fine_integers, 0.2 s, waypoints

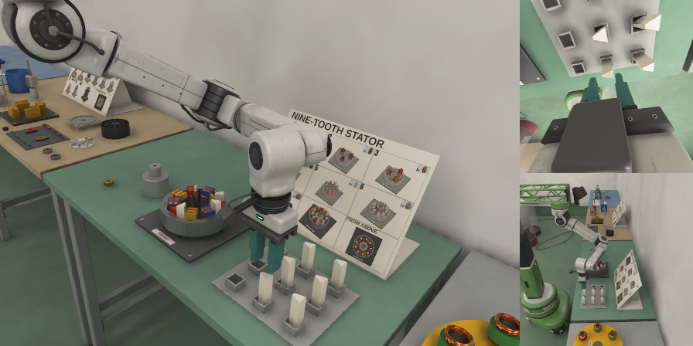R 483 -401 123, 0 1 -100, -7 -100 -1, 33. Base. Camera -2 -755 616, 70 55 -46, 64 -77 5
48252,-40093,12252,-31314,1050,72,3290,0,0,0

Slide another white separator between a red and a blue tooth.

48259,-40267,11892,-31382,993,51,3290,1,-2,-2
